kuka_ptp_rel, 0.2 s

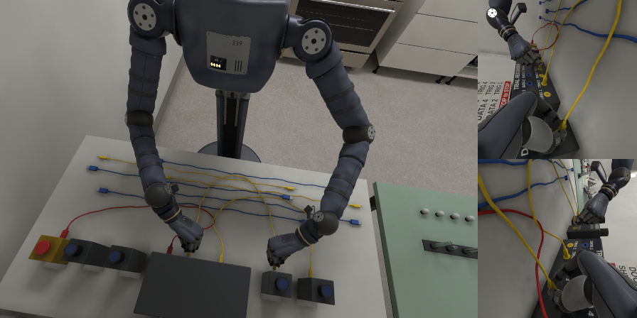R joints 27 14 -36 82 46 -47 -79, 611 -33 43, 64 0 -76, 0 100 0, 0, tips 16 37 124, 19 57 126, 6 45 63, -10 43 56, -22 41 51. L joints 32 46 -46 79 93 -38 -103, 610 250 45, 63 0 -77, 0 100 0, 0, tips 15 -37 124, 16 -57 125, 6 -45 63, -10 -43 56, -22 -42 51. Torso joints 816. Base. Camera 698 86 850, -49 -1 -87, -14 99 7

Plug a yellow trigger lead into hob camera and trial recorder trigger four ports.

R: PTP_REL {A1 0.03, A2 -0.05, A3 -0.01, A4 -0.06, A5 -0.04, A6 0.00, A7 0.01}
R: GRIP(0.4)
R: SET_thumb({thumb_x 1.4, thumb_y 8.2, thumb_z -6.0})
R: SET_index({index_x 2.2, index_y -8.8, index_z -7.8})
R: SET_little({little_x -0.4, little_y 0.0, little_z 1.1})
L: PTP_REL {A1 0.10, A2 -0.25, A3 0.04, A4 -0.44, A5 0.15, A6 -0.10, A7 -0.34}
L: GRIP(0.1)
L: SET_thumb({thumb_x 2.1, thumb_y -10.3, thumb_z -7.6})
L: SET_index({index_x 3.2, index_y 9.3, index_z -8.1})
L: SET_ring({ring_x 0.2, ring_y 0.3, ring_z 1.1})
